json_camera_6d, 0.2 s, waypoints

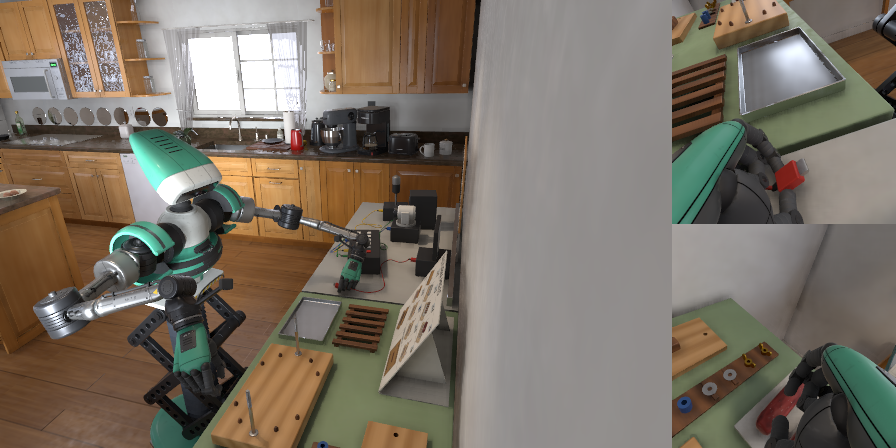R -235 331 859, 37 84 39, 11 38 -92, 11, tips 17 28 106, 17 66 108, 6 44 74, -10 40 66, -22 40 59. L 16 268 1700, -32 84 43, 20 -38 90, 7, tips 18 -31 106, 18 -61 108, 6 -44 67, -9 -41 60, -21 -40 54. Base. Camera 899, -3 -92 -38
{"right": {"position": [-0.235, 0.331, 0.859], "rotation": [0.923, -0.383, -0.047, 0.110, 0.377, -0.920], "gripper": 0.011, "thumb": [0.017, 0.028, 0.106], "index": [0.017, 0.066, 0.108], "middle": [0.006, 0.044, 0.074], "ring": [-0.010, 0.040, 0.066], "little": [-0.022, 0.040, 0.059]}, "left": {"position": [0.016, 0.268, 1.700], "rotation": [-0.927, -0.373, 0.043, 0.196, -0.384, 0.902], "gripper": 0.007, "thumb": [0.018, -0.031, 0.106], "index": [0.018, -0.061, 0.108], "middle": [0.006, -0.044, 0.067], "ring": [-0.009, -0.041, 0.060], "little": [-0.021, -0.040, 0.054]}, "base": [0.000, 0.000, 0.000]}

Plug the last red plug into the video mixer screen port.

{"right": {"position": [-0.235, 0.331, 0.859], "rotation": [0.922, -0.383, -0.047, 0.110, 0.377, -0.920], "gripper": 0.011, "thumb": [0.018, 0.029, 0.106], "index": [0.017, 0.065, 0.108], "middle": [0.006, 0.044, 0.074], "ring": [-0.010, 0.040, 0.066], "little": [-0.021, 0.040, 0.059]}, "left": {"position": [0.016, 0.255, 1.696], "rotation": [-0.927, -0.372, 0.043, 0.196, -0.385, 0.902], "gripper": 0.000, "thumb": [0.018, -0.037, 0.104], "index": [0.019, -0.052, 0.104], "middle": [0.006, -0.044, 0.064], "ring": [-0.010, -0.042, 0.057], "little": [-0.021, -0.040, 0.053]}, "base": [0.000, 0.000, 0.000]}
